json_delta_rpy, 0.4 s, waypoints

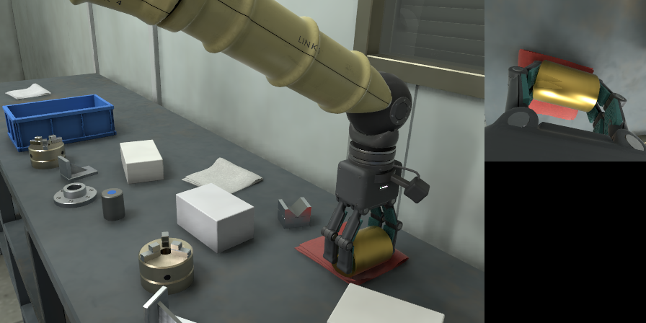R 850 -630 833, -1 -1 -100, -100 3 1, 80. Camera 361 -1016 1219, 53 76 -37, 83 -56 1

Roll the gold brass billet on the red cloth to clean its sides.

{"arm": {"position": {"x": -0.3, "y": -1.2, "z": 4.9}, "rotation": {"roll": 0.3, "pitch": 0.1, "yaw": -0.5}, "grip": 0.62}}
